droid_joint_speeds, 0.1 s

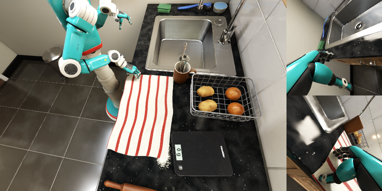R joints -54 13 16 135 -15 -58 54, 122 -283 10, -4 -9 -100, 71 -70 4, 53, tips 10 -1 82, 14 62 83, 2 62 82, -8 62 80, -18 61 71. L joints 18 -2 -53 128 -21 -115 42, 253 -24 129, 0 0 -100, -100 0 0, 63, tips 10 8 81, 14 -69 82, 3 -70 83, -8 -70 80, -19 -69 68. Torso joints 448. Camera -58 -731 625, 21 43 -88, 81 -58 -9

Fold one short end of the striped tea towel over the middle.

[0.03, 0.04, 0.02, -0.04, 0.05, 0.00, -0.01, 0.33, -0.002, 0.030, 0.000, 0.000, -0.031, 0.000, 0.000, -0.026, 0.000, 0.000, -0.026, 0.000, 0.002, -0.031, 0.010, 0.00, 0.00, 0.00, 0.00, 0.00, 0.00, 0.00, 0.00, 0.000, 0.000, 0.000, 0.000, 0.000, 0.000, 0.000, 0.000, 0.000, 0.000, 0.000, 0.000, 0.000, 0.000, 0.000, 0.000]
